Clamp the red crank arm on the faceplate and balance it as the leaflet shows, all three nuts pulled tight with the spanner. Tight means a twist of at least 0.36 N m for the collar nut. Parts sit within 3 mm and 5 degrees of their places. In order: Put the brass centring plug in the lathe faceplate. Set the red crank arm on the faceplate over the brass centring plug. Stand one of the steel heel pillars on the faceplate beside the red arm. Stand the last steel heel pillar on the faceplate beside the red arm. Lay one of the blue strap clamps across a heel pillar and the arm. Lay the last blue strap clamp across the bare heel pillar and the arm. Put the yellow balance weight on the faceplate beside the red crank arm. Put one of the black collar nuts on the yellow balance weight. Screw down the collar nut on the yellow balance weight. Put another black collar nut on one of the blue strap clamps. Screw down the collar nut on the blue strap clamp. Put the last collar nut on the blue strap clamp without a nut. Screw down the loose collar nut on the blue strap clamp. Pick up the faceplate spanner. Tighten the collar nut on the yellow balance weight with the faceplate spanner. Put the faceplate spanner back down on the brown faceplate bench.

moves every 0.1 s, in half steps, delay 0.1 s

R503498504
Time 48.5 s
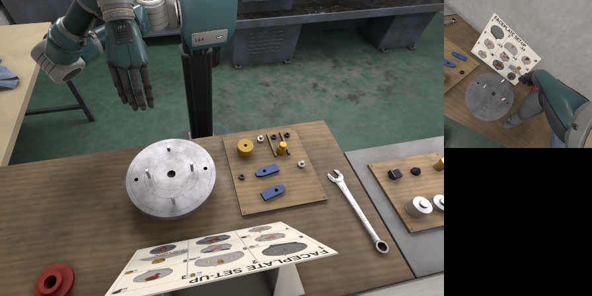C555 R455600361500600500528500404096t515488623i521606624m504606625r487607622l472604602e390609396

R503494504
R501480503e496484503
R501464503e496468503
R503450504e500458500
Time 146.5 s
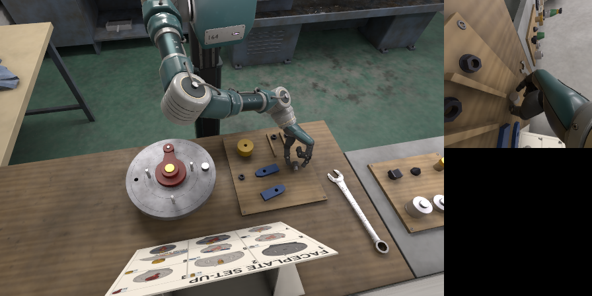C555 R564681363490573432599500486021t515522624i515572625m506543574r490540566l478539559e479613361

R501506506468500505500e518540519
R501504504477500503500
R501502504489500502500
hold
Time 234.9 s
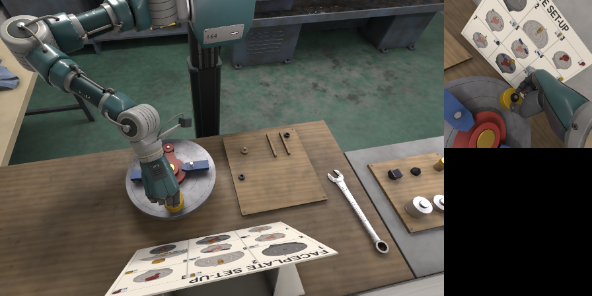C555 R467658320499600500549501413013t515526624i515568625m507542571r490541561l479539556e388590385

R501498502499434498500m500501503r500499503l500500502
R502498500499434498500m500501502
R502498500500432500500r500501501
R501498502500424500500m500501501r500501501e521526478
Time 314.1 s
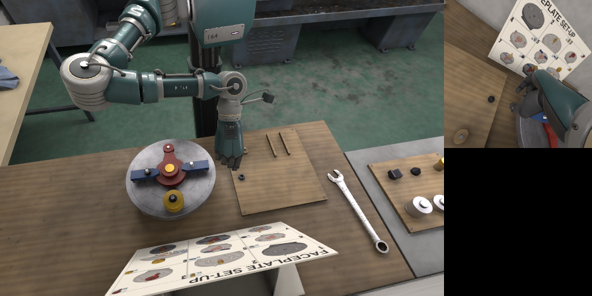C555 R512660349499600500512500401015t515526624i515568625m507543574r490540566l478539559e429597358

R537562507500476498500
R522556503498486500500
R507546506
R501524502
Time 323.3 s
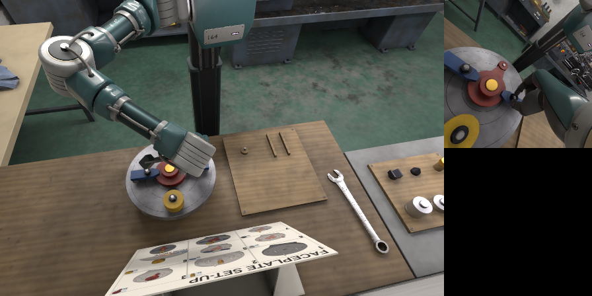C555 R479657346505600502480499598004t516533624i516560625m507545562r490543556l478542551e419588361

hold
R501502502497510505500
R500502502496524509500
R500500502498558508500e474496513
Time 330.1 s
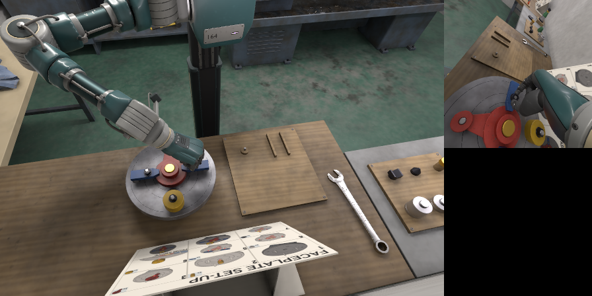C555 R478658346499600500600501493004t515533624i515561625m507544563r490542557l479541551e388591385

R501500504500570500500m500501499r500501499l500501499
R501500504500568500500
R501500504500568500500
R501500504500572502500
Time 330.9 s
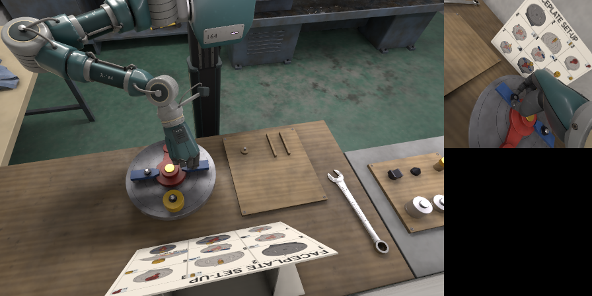C555 R478658346500600500538500407005t515533623i516560625m507545562r490543556l478542551e387592386

R503500503500600502500e581512424
R503500503500602502500
R501500502500602502500e593512435
R503500503500582502500t502507498i501494498
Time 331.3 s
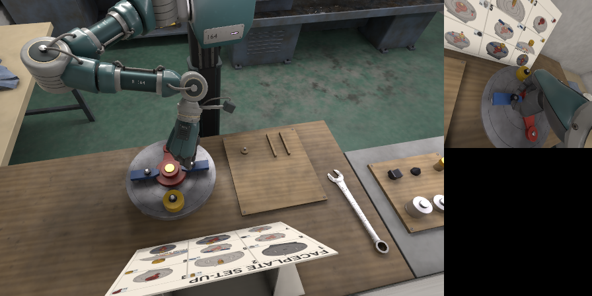C555 R478658346501600500464500407005t514532623i516560625m507545562r490543556l478542551e403595371

R503498503501504504500t501502500i500498500e508490494
R501498502501428502500t501500500i500501500e444474536
R499496506500394502500t501499500i500501500
R499498506500388500500t500498500i500502500
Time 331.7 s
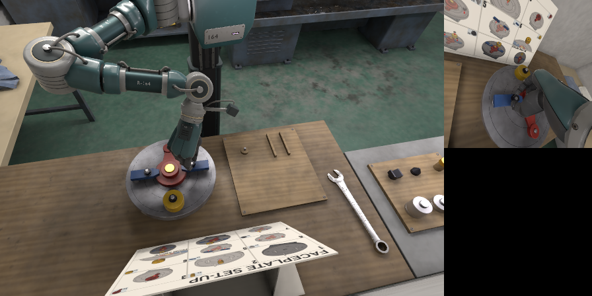C555 R478658346500600500485500401007t515531624i515562625m507545562r490543556l478542551e401592372

R501498504500390500500t500498500i500502500
R501498502500394500500t500497500i500502500
R501498502500406500500t500499500
R501498502499420498500i500502500m500500501r500500501l500500501
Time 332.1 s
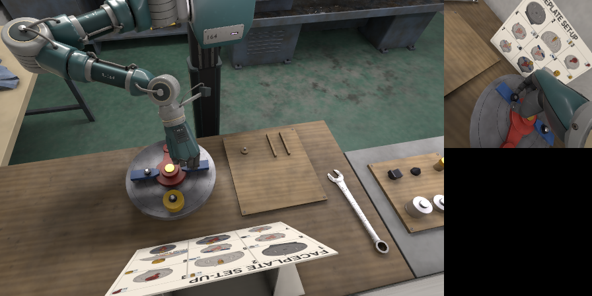C555 R478658346499600501558501419011t515528624i515565625m507545562r490543556l478542551e386591387

R501500502499426498500t500499500m500499505r500500503l500499503
R502500500500428498500m500498507r500499503l501497504
R502498500500432500500i499501500m499498507r500498507l500499504
R502498500500434500500i500501500m499500504
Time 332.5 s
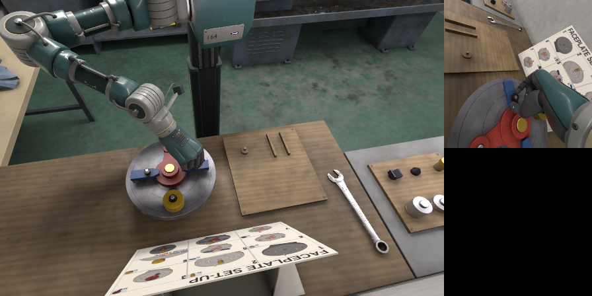C555 R478658346499600500589501454012t514527624i515566625m507543568r490542559l478540554e384591390

R501498502500430500500t501499501i500501500m500501504r500500504l500500502
R501498502500424500500m500500502r500500502l501500502e521500470
R503498503500418498500m500500502r500500502
R503500503500408498500m500500502l500500502
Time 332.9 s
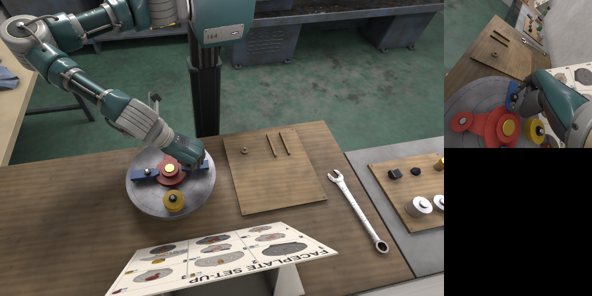C555 R478658346499600500600501506014t515526625i515568625m506543572r490541565l478540557e387591386

R501500504500396500500e556522443
R501498504500390500500
R503498505500388500500l501500501
R503498503500388502500e582502441
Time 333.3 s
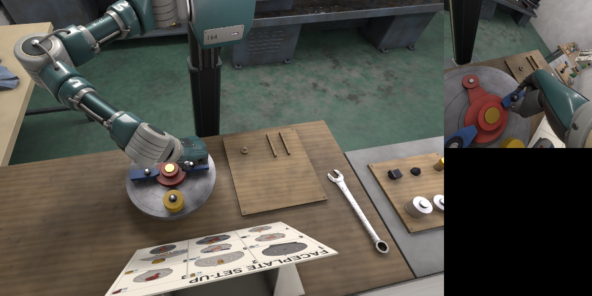C555 R478658346501600500559500581014t515526625i515568625m507543574r490540566l478540559e403595371

R501500502500388502500t500503500i500498500l501499501e585490446
R500500502499388504500t500506500i500495500e580486455
R500502502497390503500t500506500
R501502502500424502500t500506500i500495500
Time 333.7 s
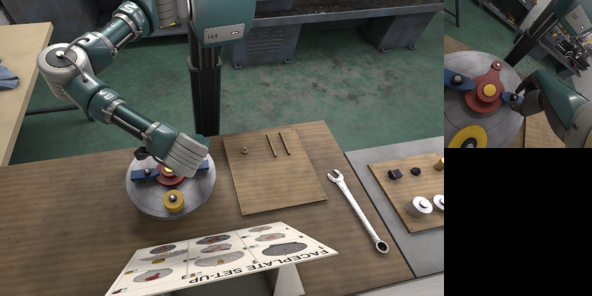C555 R479658346501600500491500600008t515530625i515565626m507543574r490540566l479539560e415593363

R500500502500470502500i500499500e521494490
R498500501t500505498i501495498
Rt500508497i501491497m500500497r500500497l500500498
R501500502500500502500t502510497i501490497
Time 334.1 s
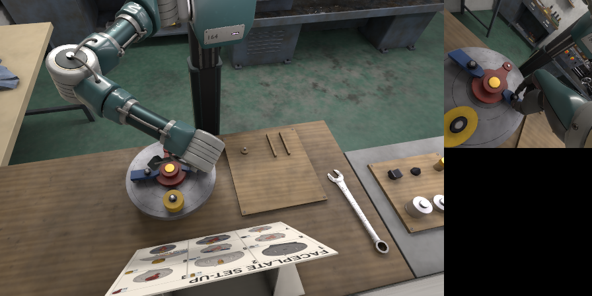C555 R478658346501600500468500595005t514533624i516562625m507544573r490540565l479539559e421592360

Rt503508497i501493498m500500497r500500497l501500497
R501498502500516500500t502505499i500496499m500500497r500500497
R501500502498560500500m500500497r500500497l501500497
R500500502498596500500m500500497e440508529
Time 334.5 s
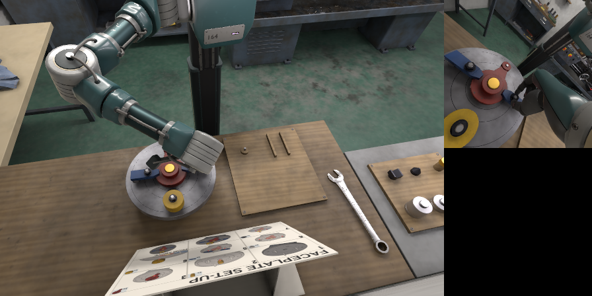C555 R479658346500600500478500597005t515533624i515562625m507544570r490540562l479539556e421592361

R499498504500610500500i501495499r500501498l500501499
R499500504500612500500t502507498i501494498m500500498l500501499e419500549
R501500502500612500500t502508498i501493498m500501498r500501498l500501499
R501500502500612498500t503509497i501492498m500500497l500501498
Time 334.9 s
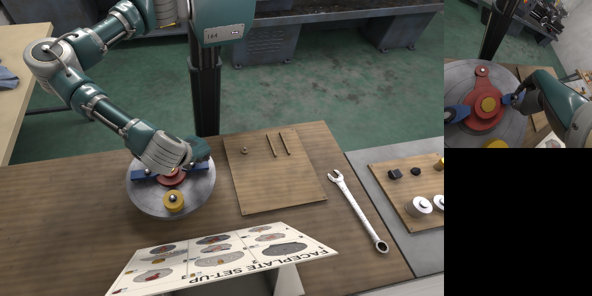C555 R478658346499600500564501577005t515533624i516562625m507544566r490541559l479540554e402593371

R501500504499612498500t502510497i501491498m500500497r500501498e423492566
R501500504498608500500t502511496i501490497m500501498r499501498l500501498
R501500504498596500500t502510497
R501500504498586500500m500501499r499501498l500501499
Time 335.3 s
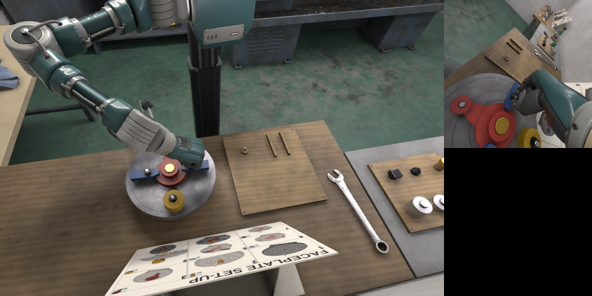C555 R478658346499600500600501509004t515534624i515562625m507545563r490542557l478541552e389592384

R501500504498580500500
R501500504498574500500
R503500505500570500500
R503500505500570500500
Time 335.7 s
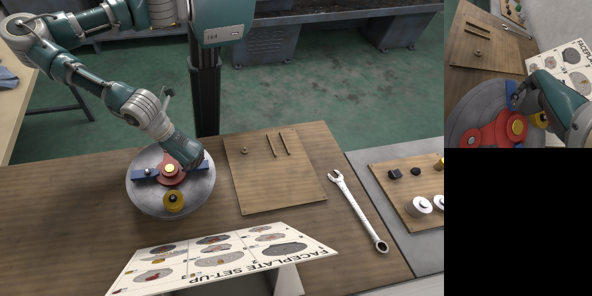C555 R478658346499600500592501460004t515534624i515562625m507545563r489543556l478542551e384591389

R503500505498572500500
R503500505498574500500
R503500503500580502500
R503500503500590502500
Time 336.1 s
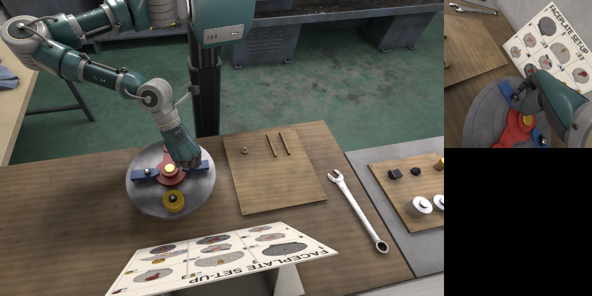C555 R478658346500600501557500418004t515534624i515562625m507545563r489543556l478542551e385593389

R504500501498600501500e557510433
R504500501498606501500
R504500501500610502500e590512420
R502500500500612502500
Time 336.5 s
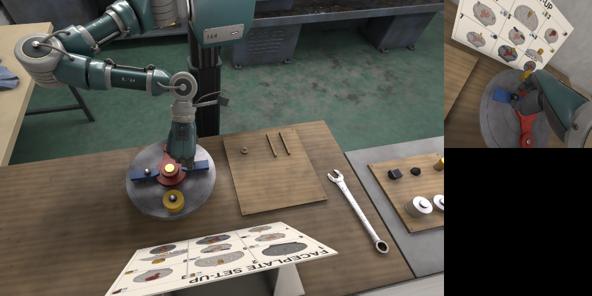C555 R478658346502600500475501403005t515533624i516561625m507545563r489543556l478542551e402596372

R501498502499584504500t502507498i501494498e575512452
R501498502499502504500t501502500i500499500
R501496502500426502500t501500500i500501500e438474539
R499496504500392502500t501499500i500502500
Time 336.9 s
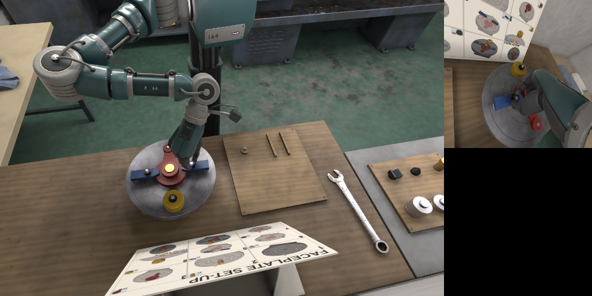C555 R479658346501600500458500409006t514532624i515561625m507545563r489543556l478542551e409597367

R499498504500388502500t500498500i500503500
R501498502500390500500i500503500
R503498503500394500500t500497499i500503500e432482572
R503498503498406500500t500497500m500500501r500500501l500500501
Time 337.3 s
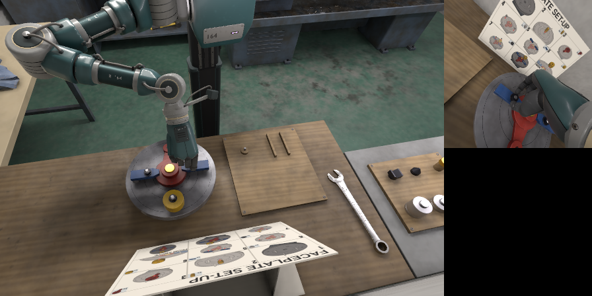C555 R478658346499600501537501407010t515530625i515565625m507545563r489543556l478542551e391593382

R501498502499420498500t500497500m500499505r500500503l501498503
R500500502500426498500m500498507r500499503l500499503
R500498500500428500500m499498508r500498506l501498505
R502498500500430500500l500499503
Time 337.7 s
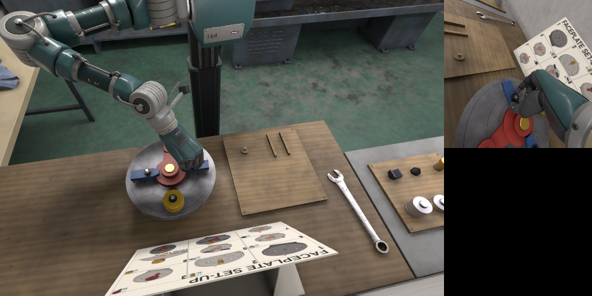C555 R478658347499600500583501444013t515527624i515567625m507544569r490542559l478540554e384591390

R503498503500430498500i500501500r500500504l500500503
R501500502500426500500m500500502r500500502l500500502
R501500502500422500500r500500502l501499502
R504498501500418498500m500501502l501500501
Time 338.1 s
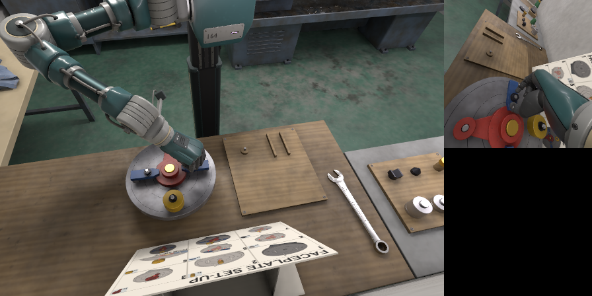C555 R478658346499600500600501494013t515527624i516568625m506543573r490541564l478540558e386591387

R503498503500406498500r500500502l501500501
R503498503500394500500
R503498503500390500500
R501500504500388500500
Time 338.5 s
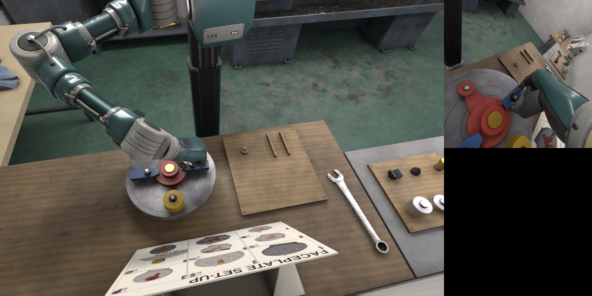C555 R478658346500600500579500562014t515527624i516568625m506544574r490541566l479539559e396593377

R501500504500388502500e581502443
R501500504500388502500t500503500i499499500e584486448
R501500502500388502500t500505500i499497500
R500502502497394503500e567488466
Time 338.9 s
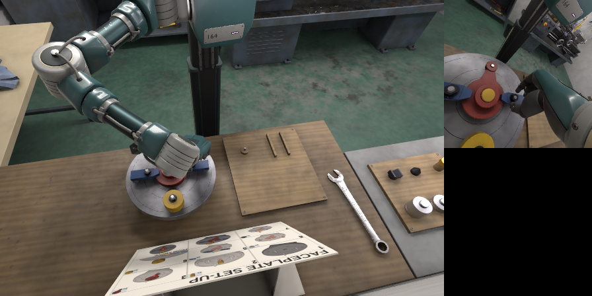C555 R479658346501600500507500600012t515528624i515568625m506544574r490541566l479539559e412593365

R500502502497434503500t500504500i500496500
R500498502500476502500t500504500i500496500
R498498501500496502500t500499500i501496500
Ri500496500
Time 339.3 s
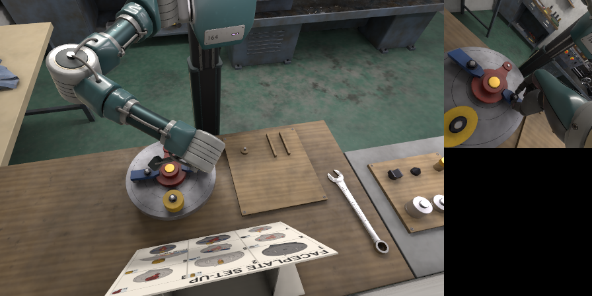C555 R479658346501600500468500595006t515532625i515564625m506544574r490541566l479539559e421592360

Rt501503499i500499499
Rt501508498i501495498m500500498r500500498l500500499
R501500502500526500500m500500497r500500497l500500497
R501500502500570500500i501495499m500500497
R499500504498600500500i500494499m500500497r500500497l501500497e438504529
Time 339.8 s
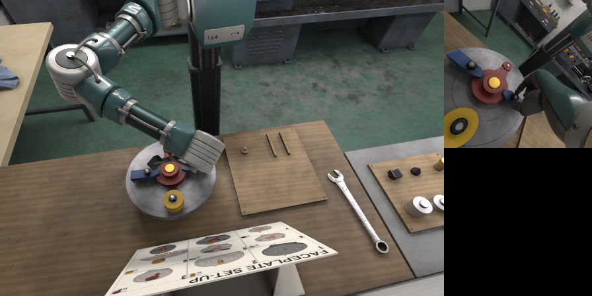C555 R479658346500600500475500597005t515533624i516562625m506544573r490541565l479539558e421592361

R499500504498610500500m500500497r500500497
R501500502500612500500t501507498i500493498m500500497l501501498
R501500502500612498500t502509498i501492498m500500497r500500497l500501498e419500557
R501500502499612498500t502510497i502491497m500500497l500500498
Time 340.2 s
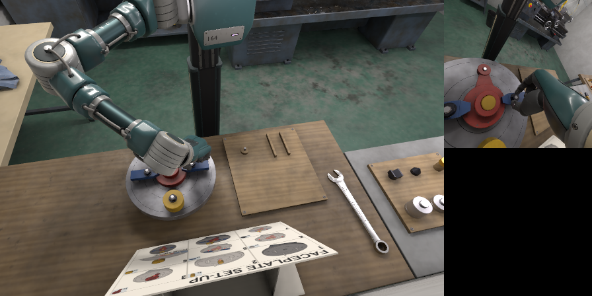C555 R478658346499600500551501586005t514533624i515562625m506544569r490540561l479540555e406593369

R501500502498612500500t502511497i502490497m500500497r500501497l500500498
R501500502500604500500m500500497l500501498
R501500504499594498500m500500497r500501498
R501500504498586500500m500501498r500501498l500501499e461490544
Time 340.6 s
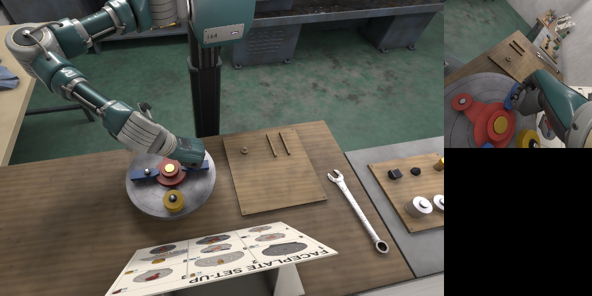C555 R478658346499600500597501522004t515533624i516562625m506544565r490541558l479540552e391592382

R501500504498578500500
R501500502498572500500
R503500505500570500500
R503500503500570500500
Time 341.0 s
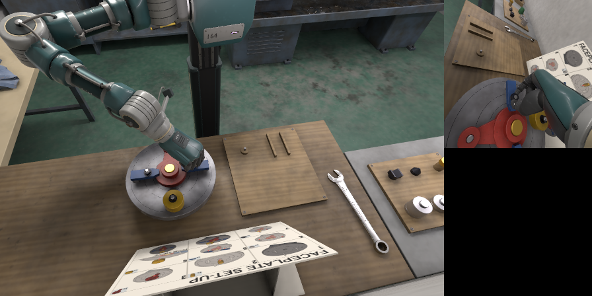C555 R478658346500600500593500464004t515533624i516562625m506545563r490542556l478541551e384591389

R501500502500572500500
R501500502500576500500
R503500503500584500500
R503500503498592500500
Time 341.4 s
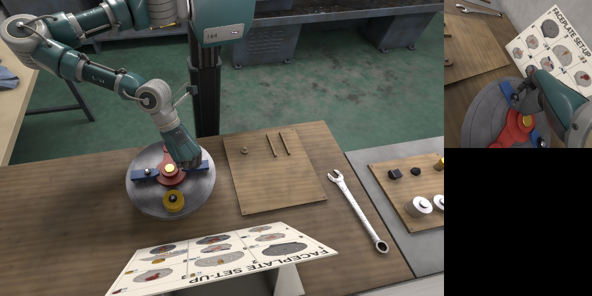C555 R478658346500600501561500421004t515533624i516561625m506545563r490542556l478541551e385592388

R504500501500602502500e564512429
R504500501500608502500
R502500500500612502500e594512421
R502500500500612502500
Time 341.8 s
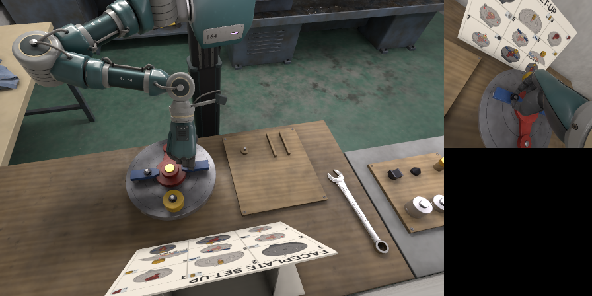C555 R478658346501600500482500402005t514533624i516561625m506545563r490542556l478541551e403596371

R501498502501570502500t502506499i500495499e560504461
R501498502501484502500t501501500i499500500
R500498502500416502500t501499500i500501500
R497498503500392502500t501499500i501502500e404478570
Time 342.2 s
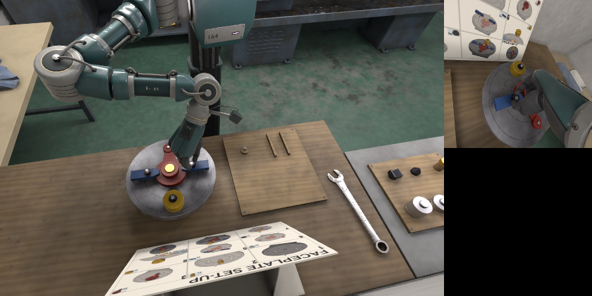C555 R479658346501600500461500408006t514532625i515561625m506545563r490542556l478541551e404596370

R499498504500388502500t500498500i501503500
R501498502500390500500t499498500i500503500
R501500502500396500500t500497500i500503500e437482569
R501498502500410500500t500497500m500499502r500499502l500500502
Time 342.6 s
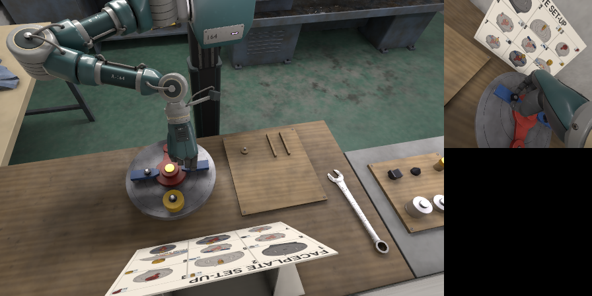C555 R478658346499600500531500405010t515530625i516564625m506545563r490542556l478541551e390593383

R502498500500422498500i499501500m500499505r500499504
R502500500500428498500i499501500m500500506r500499503l501498505
R500498500500430498500m500500506r500499506l500499503
R501498502500432498500m500500502l501498505
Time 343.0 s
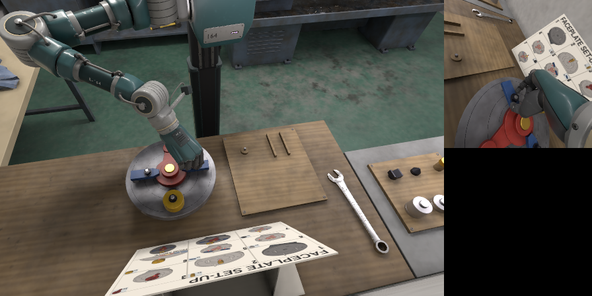C555 R478658346499600500584501446013t514527625i516567625m506544569r490541560l479540555e384590390

R502498500500432498500m500500502r500500504
R502498500500428500500m500500502r500500502
R501498502498422500500r500500502l500500501
R503498505500416498500m500500502
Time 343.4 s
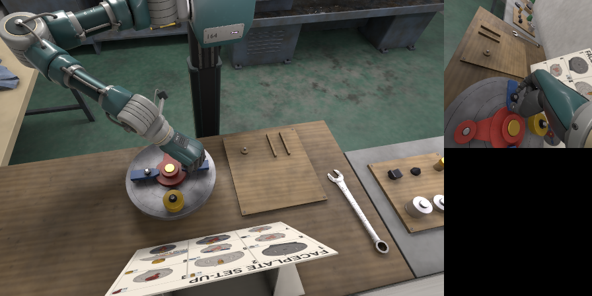C555 R478658346499600500599501488013t514527625i515567625m506544571r490540565l479539559e386590387

R503498503500406500500m500500502
R503500503500394500500
R503500503500388500500
R501498502500388500500
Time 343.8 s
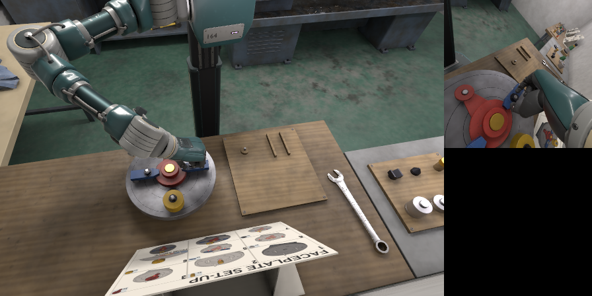C555 R478658346500600499584500555013t514527625i515567625m507544574r490540566l479539559e396593376

R501498504500388502500e583502441
R501500504499388504500t501504500i500498500e584486448
R500500502499388504500t501506500i500496500
R500500502500398502500e567488468
